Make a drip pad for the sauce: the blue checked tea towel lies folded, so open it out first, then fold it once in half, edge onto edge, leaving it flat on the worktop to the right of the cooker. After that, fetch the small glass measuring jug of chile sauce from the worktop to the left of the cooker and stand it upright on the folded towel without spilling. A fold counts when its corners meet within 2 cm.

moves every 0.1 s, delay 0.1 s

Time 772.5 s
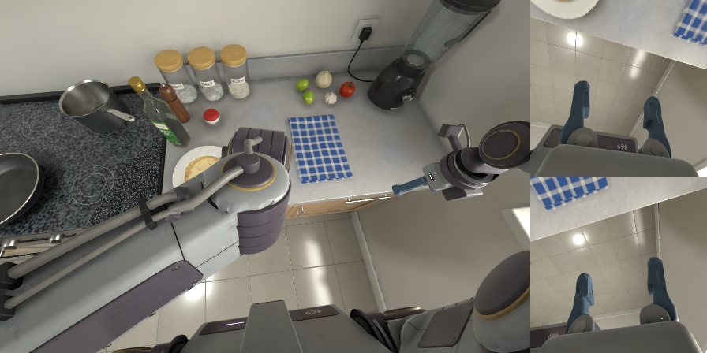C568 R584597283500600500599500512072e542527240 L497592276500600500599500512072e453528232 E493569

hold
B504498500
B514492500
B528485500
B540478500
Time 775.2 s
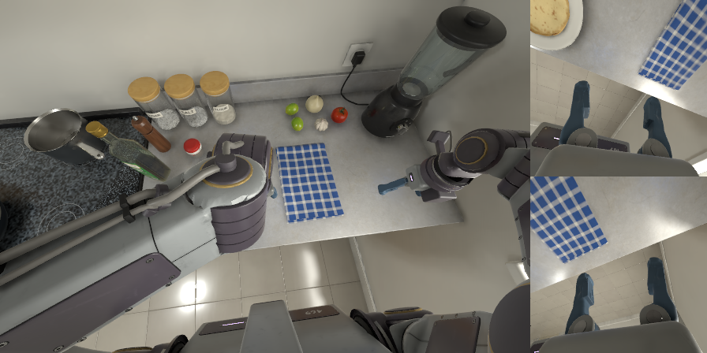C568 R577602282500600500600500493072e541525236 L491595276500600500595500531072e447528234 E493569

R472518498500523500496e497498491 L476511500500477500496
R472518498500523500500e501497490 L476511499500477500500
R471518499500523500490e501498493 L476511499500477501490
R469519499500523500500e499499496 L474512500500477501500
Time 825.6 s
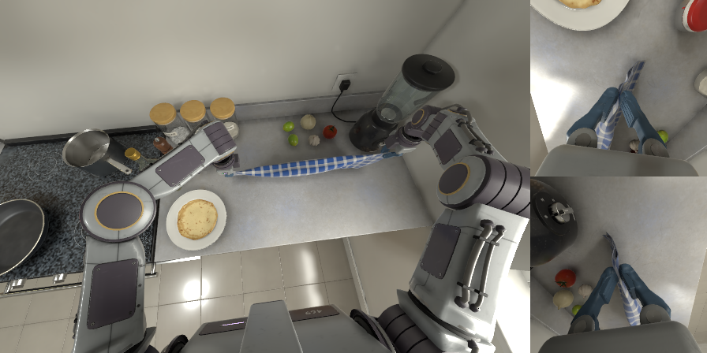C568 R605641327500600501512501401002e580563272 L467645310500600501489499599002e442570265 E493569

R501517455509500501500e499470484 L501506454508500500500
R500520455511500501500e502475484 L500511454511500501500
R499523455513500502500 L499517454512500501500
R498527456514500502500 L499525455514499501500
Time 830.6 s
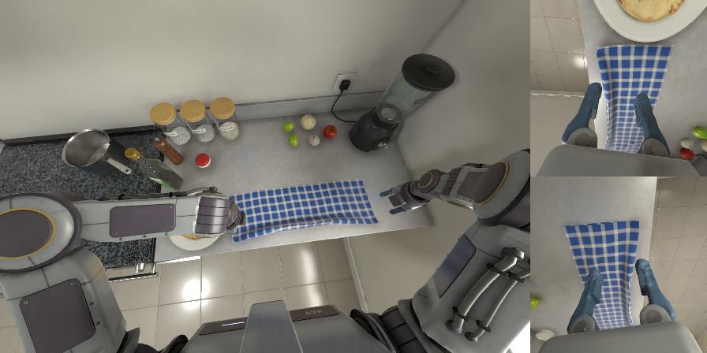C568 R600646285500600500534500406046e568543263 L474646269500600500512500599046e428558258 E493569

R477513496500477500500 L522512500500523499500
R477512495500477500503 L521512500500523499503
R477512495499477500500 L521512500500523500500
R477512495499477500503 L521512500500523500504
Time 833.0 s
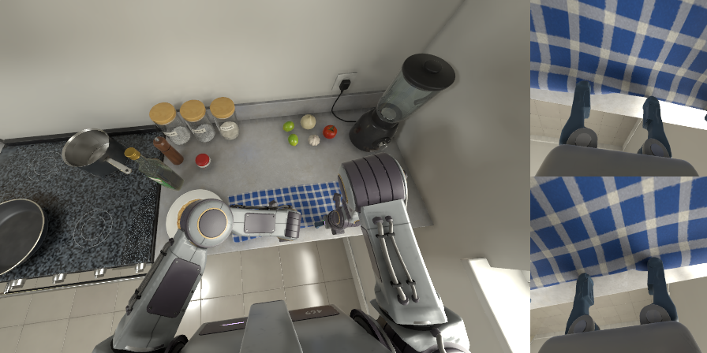C568 R560683271500600499599500512072e542571277 L513683265501600499599499511070e469590263 E493569

R501505498 Le499509500
L500502499
hold
hold
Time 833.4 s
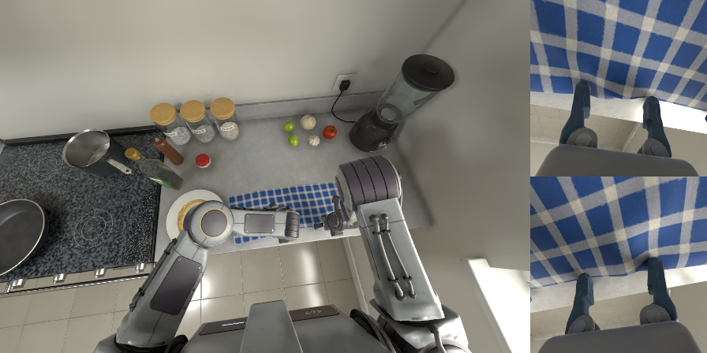C568 R560685271500600499599500512072e542572277 L513684265501600499599499511070e469593263 E493569

hold
hold
R500495499 L500494500
R501488500500500499490 L499487500500500500490
R504476501500500499490 L495476501500500500490
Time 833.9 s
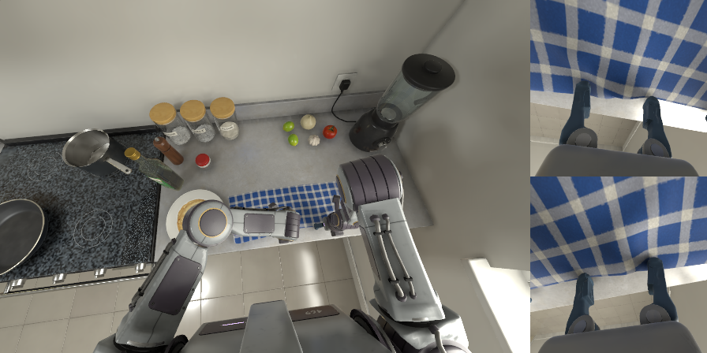C568 R560684271500600500599500512072e542572277 L513683264501600499599499512070e469592263 E493569

R509466504500501500490 L489466502500499501490
R520459508500503500500 L479459503500497501500
R530456512500504500481 L469456504500495501482
R539455515500506500500 L459456506500494500500
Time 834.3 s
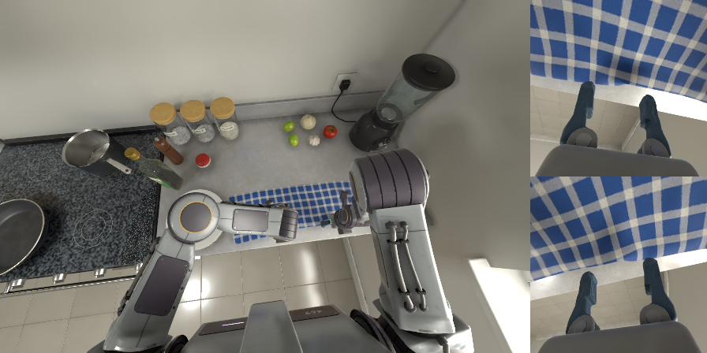C568 R564673272500600500600500510062e543562275 L509672265501600500599499513058e464585265 E493569

R544455516500506500474 L453456507500494500481
R546455517500507500500 L450456507499493500500
R547455517499507500478 L449456506499493501493
R546457517499507500500 L450457506499493501500e446472488
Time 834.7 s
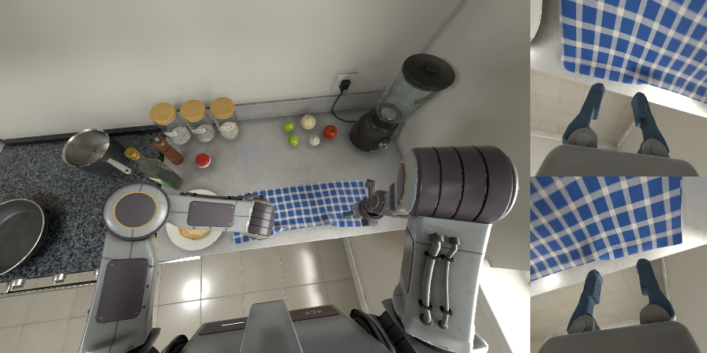C568 R579657278500600500600500503042e552549269 L493657267501600500598499521035e447573266 E493569

R544460516499506500500 L454460505499494501500
R536467513500505500500 L463468504499495501500
R526476509500504500500 L473478503
R515486505 L484488502499498501500
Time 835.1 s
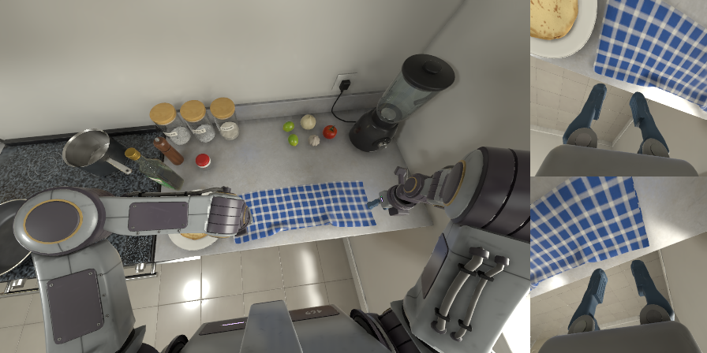C568 R592645283500600500600500496033e560542264 L479644269501600500596499527032e430564261 E493569

hold
hold
hold
hold
E502499
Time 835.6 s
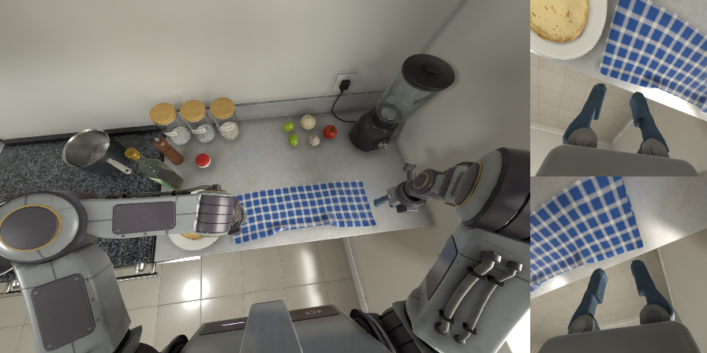C568 R595642284500600500600500494033e561541263 L476642270500600500596500528032e427562260 E493569

E517494
E546485
E581474
E611465
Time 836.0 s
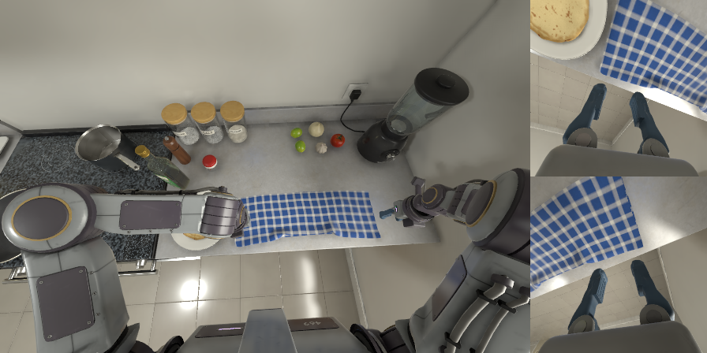C566 R599643273500600500599500484033e564541255 L479643271500600499598500518032e429563266 E499567

E629459
E632457
E620461
E593470
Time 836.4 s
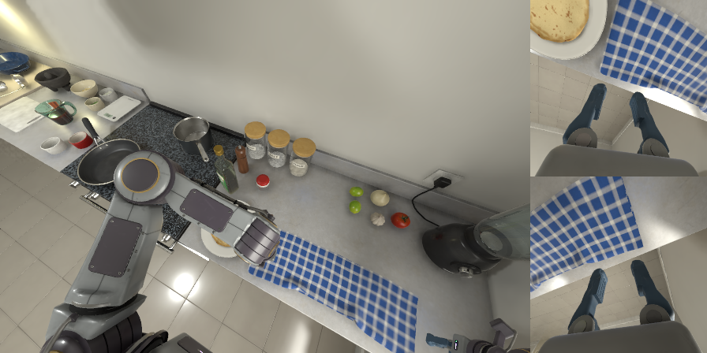C556 R603645213500600500577500436033e563544216 L499645273500600499594500465032e454565294 E530557

E557482
hold
hold
hold
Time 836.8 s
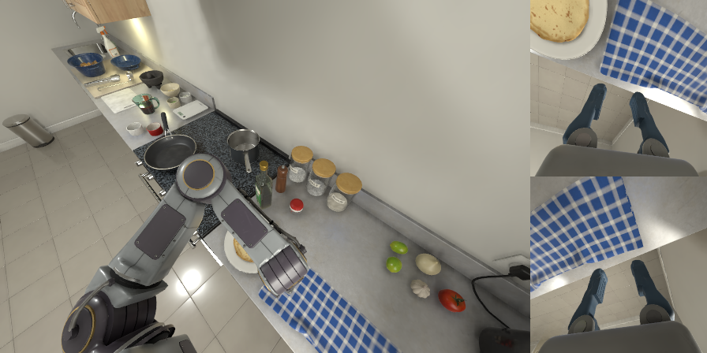C552 R594647186500600500558500418033e557545199 L509646270500600499582500443032e470566302 E545552

hold
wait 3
B500502500
B500506500
B500510500
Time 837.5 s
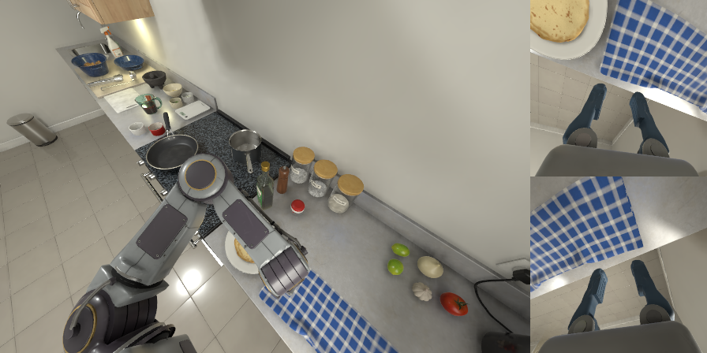C552 R594646185500600500557500418033e557545198 L509646270500600499582500442032e471566302 E545552

B499514500
B499518500
B499522500
B500526500
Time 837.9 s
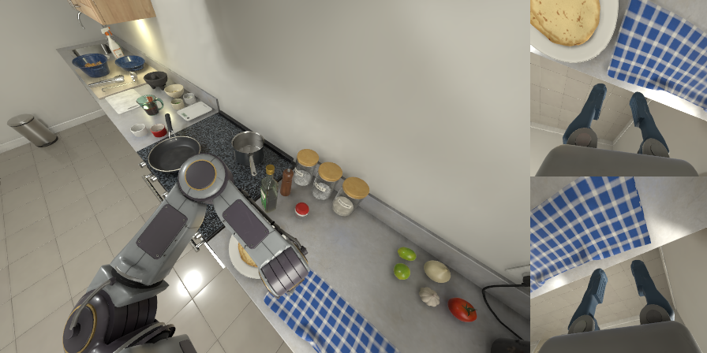C552 R594646185500600500557500418033e557545198 L509646270500600499582500442032e471566302 E545552

B500530500
B499534500
B498537500
B499540500
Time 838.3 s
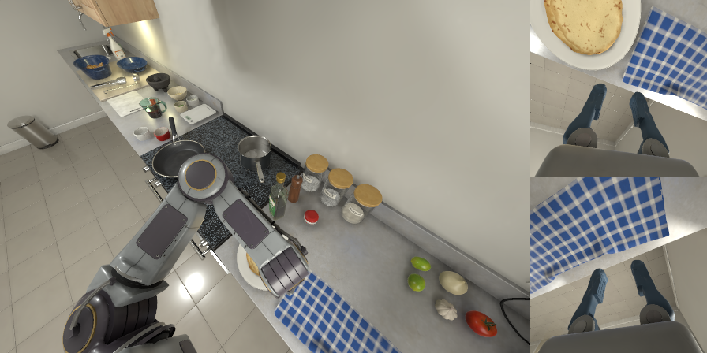C552 R594646185500600500557500418033e558545197 L509646270500600499582500442032e472566301 E545552

B499544500
B499548500
B498551500
B498553500
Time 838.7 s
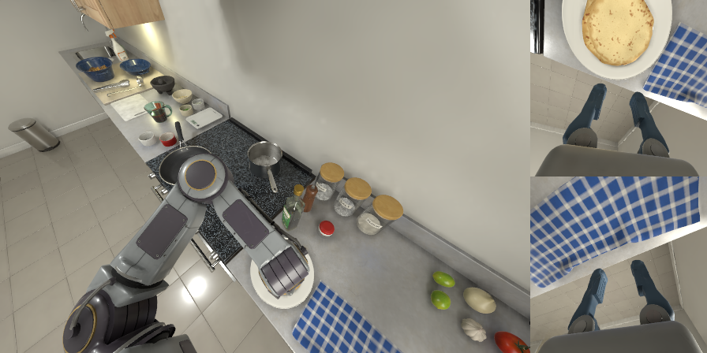C552 R594647185500600500557500418033e557545198 L509646270500600500582500442032e471566302 E545552

B498556500
B499559499
B499562499
B498564500
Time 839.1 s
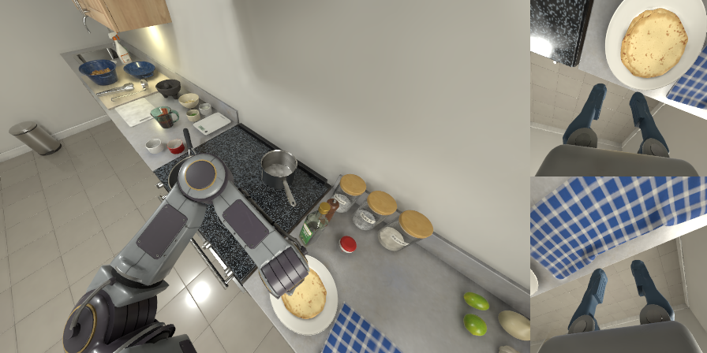C552 R594647185500600500557500418033e559545196 L509646270500600500582500442032e473566300 E545552

B498566500
B498568500
B498570500
B498571500
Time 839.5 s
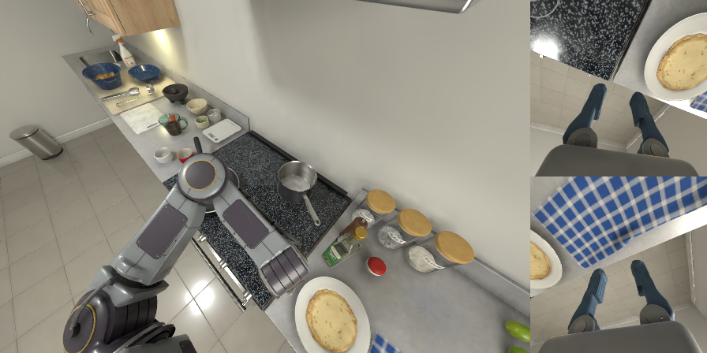C552 R594646185500600500557500418033e557545198 L509646270500600500582500442032e471566302 E545552

B498572500
B498574500
B498575500
B498575500
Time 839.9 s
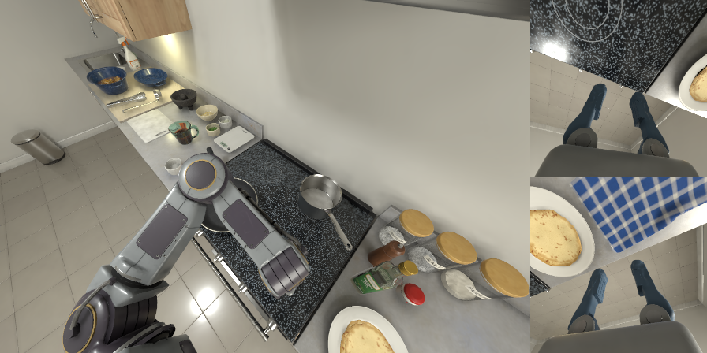C552 R594647185500600500557500418033e557545198 L509646270500600500582500442032e471566302 E545552

B498576500
B497576500
B497576499
B498576499
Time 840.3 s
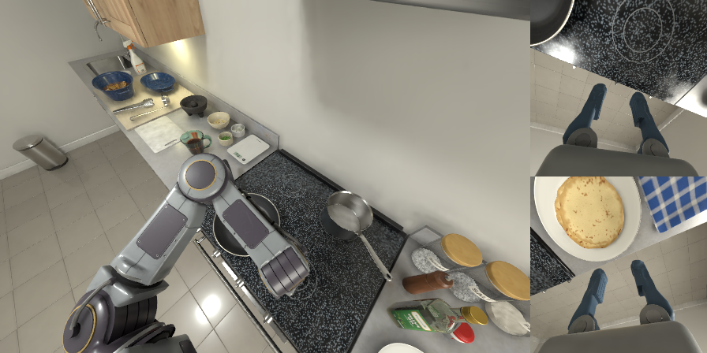C552 R594647185500600500557500418033e557545198 L509646270500600499582500442032e471566302 E545552

B498575500
B498574500
B498574500
B498573500
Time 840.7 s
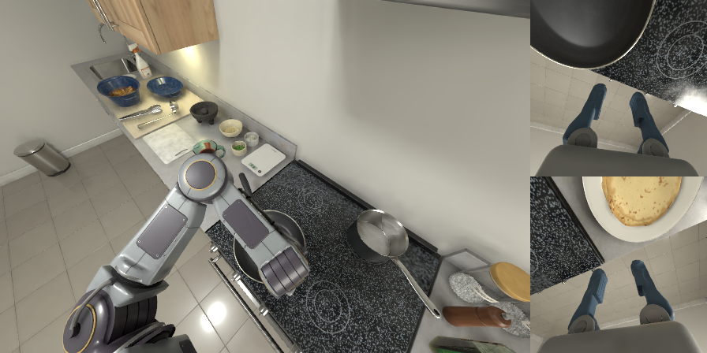C552 R594646185500600500557500418033e559545196 L509646270500600499582500442032e474566300 E545552

B498572500
B498570500
B498568500
B498566500
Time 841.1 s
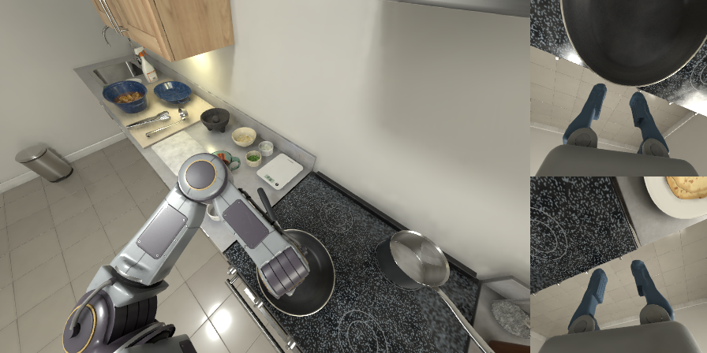C552 R594647185500600500557500418033e559545196 L509646270500600500582500442032e474566300 E545552

B498564500
B498562500
B498559500
B499557500
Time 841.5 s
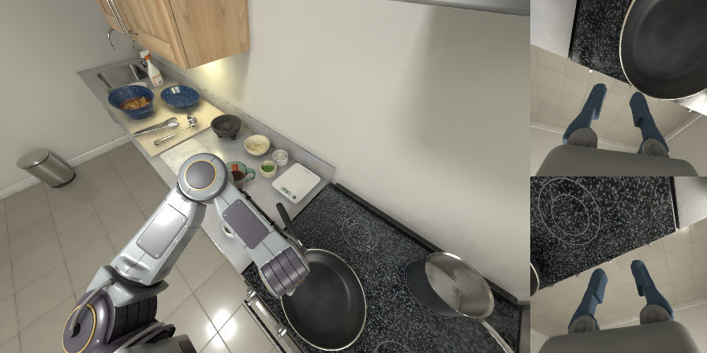C552 R594647185500600500557500418033e559545196 L509646270500600499582500442032e473566300 E545552

B499554500
B499551499
B498547499
B498544500
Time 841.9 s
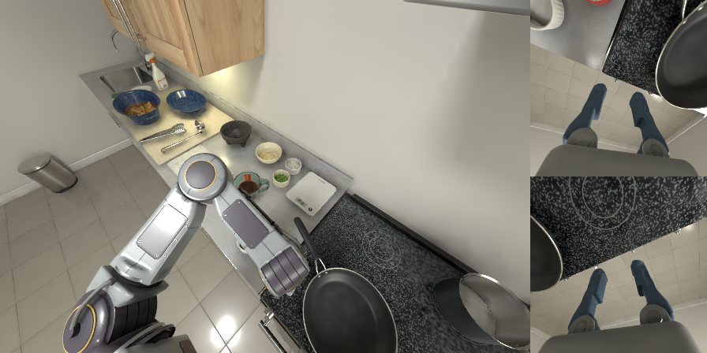C552 R594647185500600500557500418033e557545198 L509646270500600500582500442032e471566302 E545552

B499541500
B499538500
B499534500
B499530500
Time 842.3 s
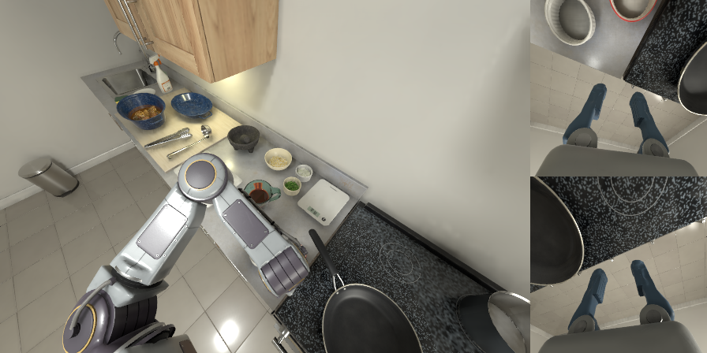C552 R594647185500600500557500418033e557545198 L509646270500600499582500442032e471566302 E545552

B499526500
B500522500
B500519500
B500515500
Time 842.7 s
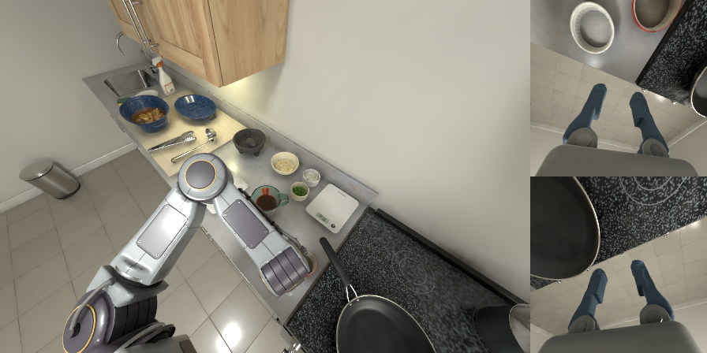C552 R594647185500600500557500418033e557545198 L509646270500600499582500442032e471566302 E545552

B499510500
B499506500
hold
hold
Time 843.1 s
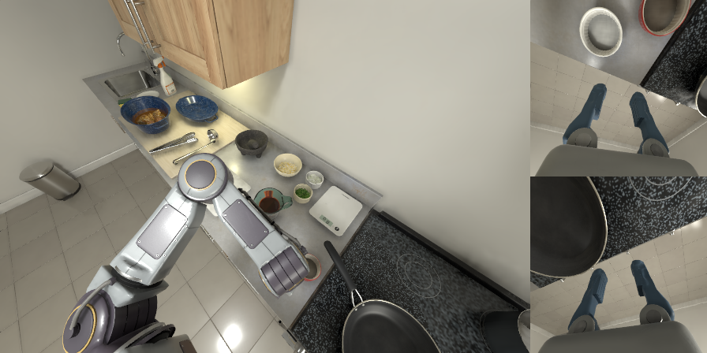C552 R594647185500600500557500418033e557545198 L509646270500600499582500442032e471566302 E545552

hold
hold
L500500501500500500503
L499500507499501499503
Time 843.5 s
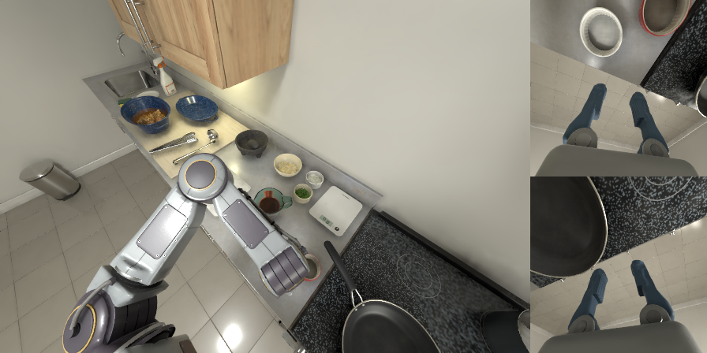C552 R594647185500600500557500418033e557545198 L509646270500600499582500442032e471566302 E545552

L497500516498501498500
L493500531497502496500
L490500545496503495500
L488500555495504494500
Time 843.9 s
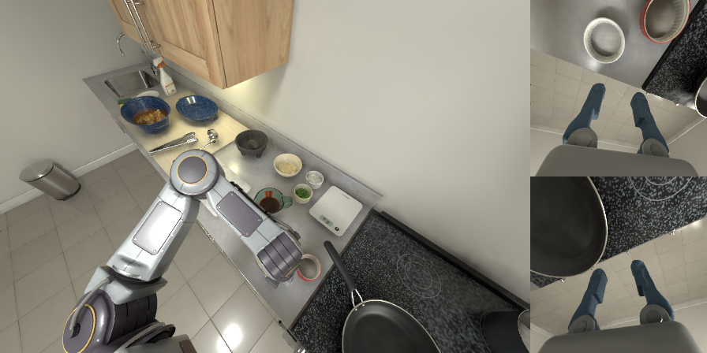C552 R594647185500600500557500418033e557545198 L508646277503600497581496441035e466567305 E545552

L487500561494505493504
L487500564493505493500
L487500565493505492500
L487500565494505492500e463513508
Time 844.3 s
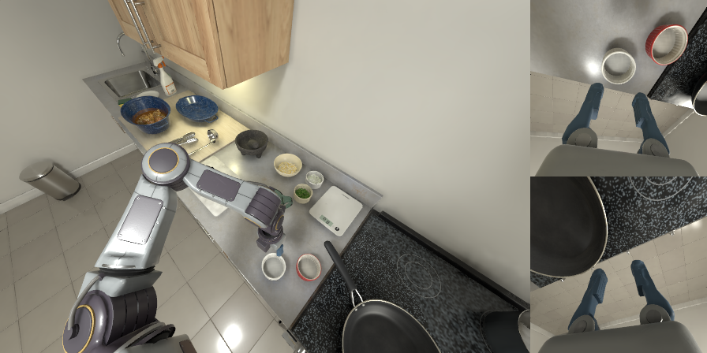C552 R594647185500600500557500418033e557545198 L504646297510599489576485437039e449569312 E545552

L486500565494505492504
L486500565494505493500
L486500565494505493500
L487500565494504493500
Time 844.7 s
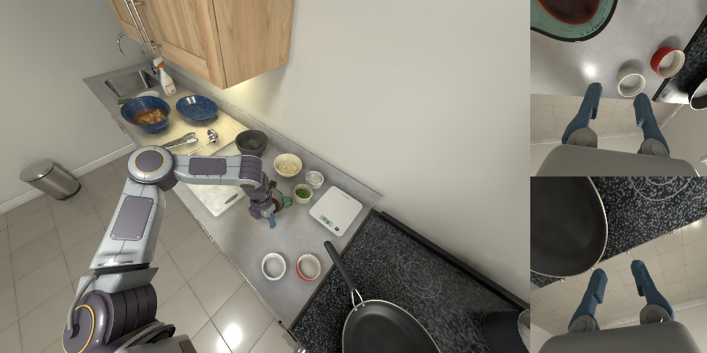C552 R594647185500600500557500418033e557545198 L498646322519596478570472434043e438573314 E545552

L487502564494504492500
L487508563495504493500
L488515561495504493500
L490521558496504493500
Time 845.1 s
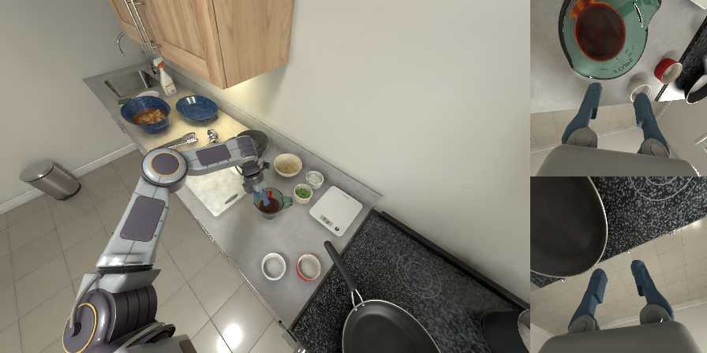C552 R594647185500600500557500418033e557545198 L494648341525592471564462434043e442575315 E545552

L492523553497504493500
L495520541498504494500
L496515526499504497500
L497510513499503499500
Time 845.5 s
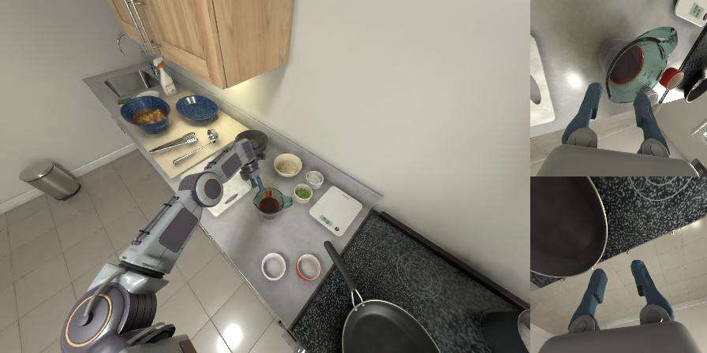C552 R594647185500600500557500418033e557545198 L491655358531589465559453434043e458591313 E545552

hold
hold
L502501500
hold
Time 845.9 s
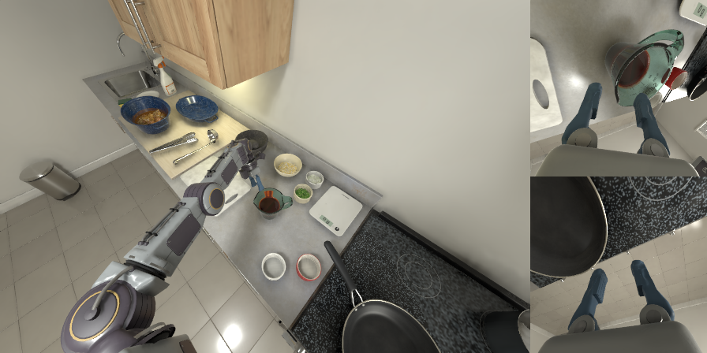C552 R594647185500600500557500418033e557545198 L490657360530588464557453433043e458601312 E545552

hold
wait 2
L501500500
hold
L501500500
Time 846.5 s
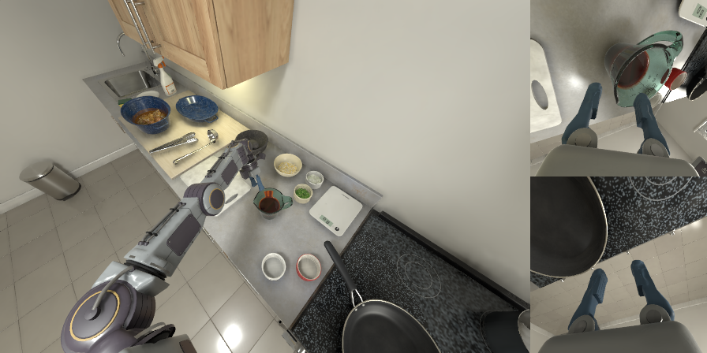C552 R594647185500600500557500418033e557545198 L490657360530588464557453433043e458601312 E545552

hold
hold
hold
L500500499
L500500496e507498498 B502502500
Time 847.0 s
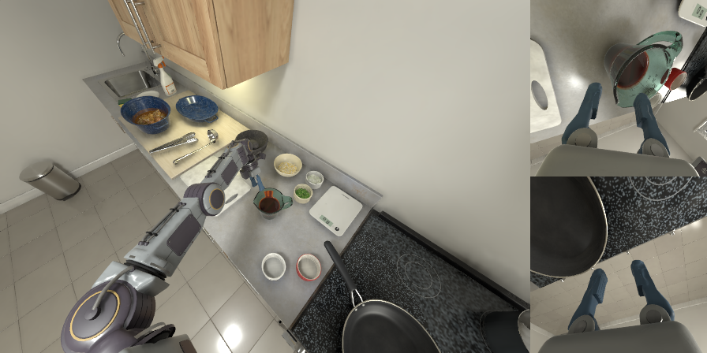C552 R594647185500600500557500418033e557545198 L491657360530588464557453433043e458601312 E545552

L501500493e509494498 B505505500
L501500490e512492498 B507507500
L500500487 B508508500
L500500483 B509509500
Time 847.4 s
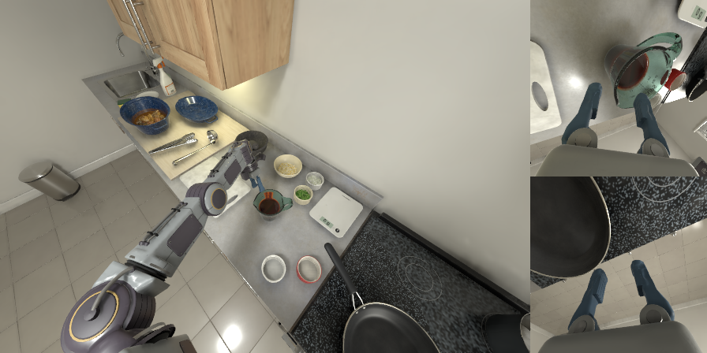C552 R594646185500600500557500418033e556545198 L491657358531588464557453433043e460600312 E545552

L501499482 B509510500
L500499482 B509510500
L500500482 B508509500
L500500484 B507508500
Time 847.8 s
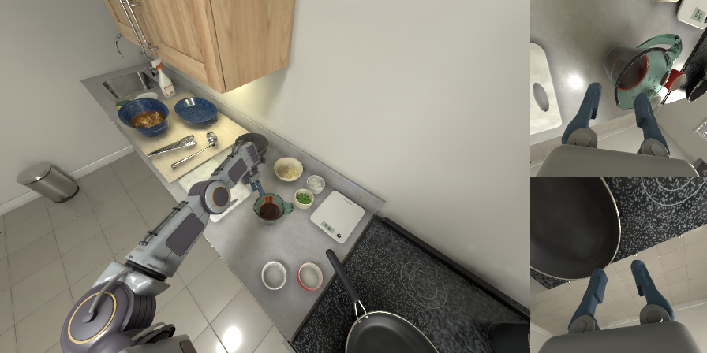C552 R594646185500600500557500418033e556545198 L491657353531588465557453433043e463597311 E545552

L500499487 B506506500
L500499491 B504504500
hold
hold
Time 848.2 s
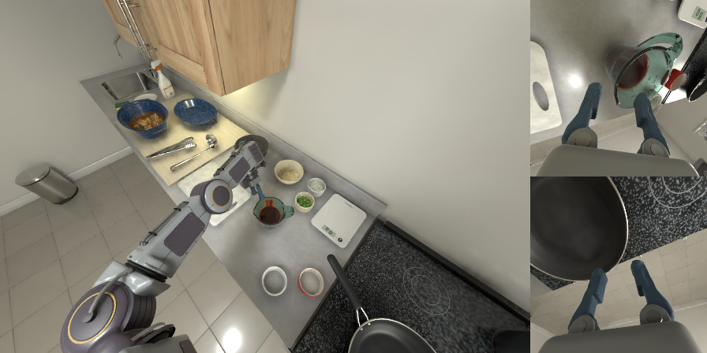C552 R594646185500600500557500418033e556545198 L491656348531588465557453433043e464596311 E545552

hold
hold
L500501500
L502505499
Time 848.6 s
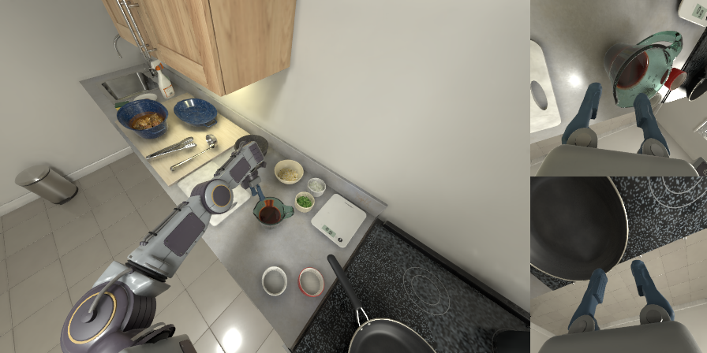C552 R594646185500600500557500418033e556545198 L491656348530588464557453433043e464596311 E545552

L504510498
L506518497
L508524496
L508527495e502513498
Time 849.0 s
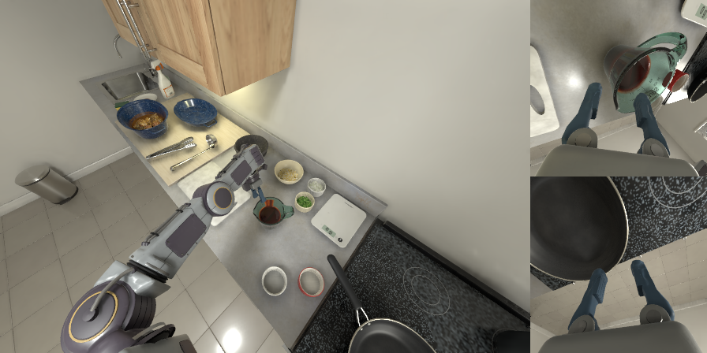C552 R594646185500600500557500418033e556545198 L492660347530588464557453433043e465598310 E545552

L507526495
L504521496
L503515498
hold
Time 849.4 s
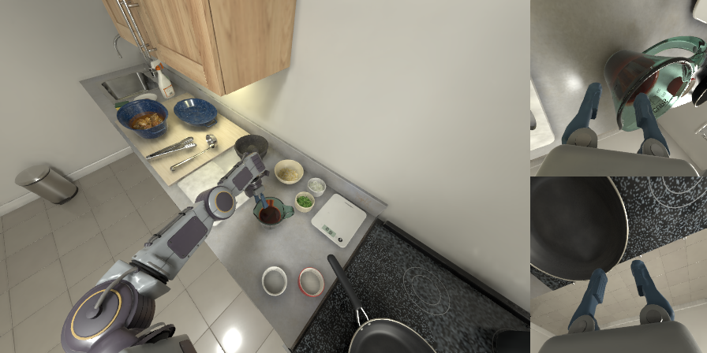C552 R594646185500600500557500418033e556545198 L495669345530588464557453433043e465603309 E545552

hold
L500501500
L500500500500500500460
L500500500500500500460
L500500500500500500460
